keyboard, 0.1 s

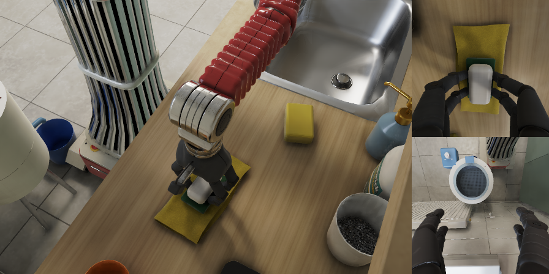R -795 500 622, 0 100 0, 88 0 -47, 126, tips 18 -74 147, 18 74 147, -18 74 147, -18 -74 147. L -13 669 321, 0 100 0, -82 0 57, 37, tips 18 25 146, 18 -28 147, -18 -28 147, -18 27 147. Camera 706, -1 84 54, 100 2 0

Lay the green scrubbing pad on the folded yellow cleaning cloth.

L> x14 thumb 0 10 2 index 0 -12 3 middle 0 -12 3 ring 0 13 3
